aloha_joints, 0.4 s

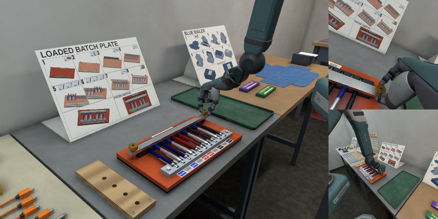R joints 40 35 140 -34 22, 402 -250 67, 20 13 -97, 54 -84 0, 7, tips 8 31 123, 16 62 125, 7 45 62. Torso joints 727. Base. Camera 570 596 460, -3 -91 -42, -100 1 5
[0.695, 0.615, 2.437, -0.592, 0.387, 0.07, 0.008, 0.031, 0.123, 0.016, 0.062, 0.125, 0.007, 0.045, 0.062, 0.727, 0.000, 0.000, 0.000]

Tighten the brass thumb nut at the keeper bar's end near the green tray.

[0.708, 0.632, 2.464, -0.669, 0.520, 0.00, 0.025, 0.066, 0.107, 0.022, 0.029, 0.108, 0.007, 0.045, 0.062, 0.727, 0.000, 0.000, 0.000]
